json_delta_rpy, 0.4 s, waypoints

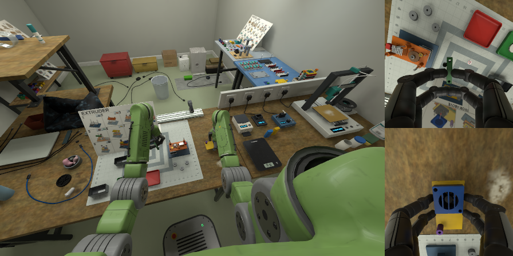R 514 -301 43, 0 0 -100, -100 7 0, 54, tips 18 -35 146, 18 35 146, -18 35 146, -18 -35 146. L 557 63 144, 0 0 -100, -31 95 -1, 4, tips 18 10 131, 18 -10 131, -18 -5 129, -18 6 129. Base. Camera 107 -23 789, 60 -18 -78, -29 -96 0

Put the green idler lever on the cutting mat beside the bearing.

{"right": {"position": {"x": 0.1, "y": -0.1, "z": 0.1}, "rotation": {"roll": -0.1, "pitch": 0.0, "yaw": 0.0}, "grip": 0.31, "thumb": {"thumb_x": 0.0, "thumb_y": 7.2, "thumb_z": -1.1}, "index": {"index_x": 0.0, "index_y": -10.0, "index_z": -1.9}, "middle": {"middle_x": 0.0, "middle_y": -10.0, "middle_z": -1.9}, "ring": {"ring_x": 0.0, "ring_y": 10.2, "ring_z": -1.9}}, "left": {"position": {"x": -1.5, "y": 19.4, "z": -31.3}, "rotation": {"roll": 0.3, "pitch": 0.4, "yaw": -19.1}, "grip": 0.00, "thumb": {"thumb_x": 0.0, "thumb_y": -8.0, "thumb_z": -5.1}, "index": {"index_x": 0.0, "index_y": 12.0, "index_z": -7.9}, "middle": {"middle_x": 0.0, "middle_y": 9.9, "middle_z": -5.9}, "ring": {"ring_x": 0.0, "ring_y": -9.1, "ring_z": -5.9}}}
